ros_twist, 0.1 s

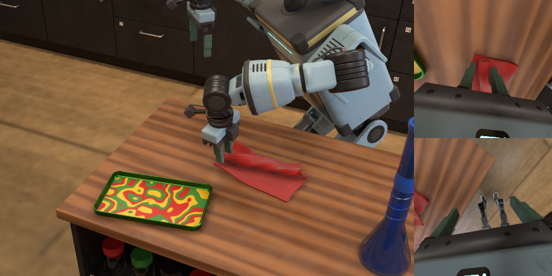R 459 20 205, 0 0 -100, 0 -100 0, 110. L 510 350 38, -16 -10 -98, -81 -56 19, 32. Camera 965 1403 891, -29 -76 -57, -94 35 1

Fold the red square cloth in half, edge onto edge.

right_twist: {linear: {x: 0.000, y: 0.000, z: 0.000}, angular: {x: 0.00, y: 0.00, z: 0.00}}
right_gripper: {position: 0.110}
left_twist: {linear: {x: -0.064, y: 0.000, z: 0.115}, angular: {x: 0.13, y: -0.02, z: 0.05}}
left_gripper: {position: 0.042}
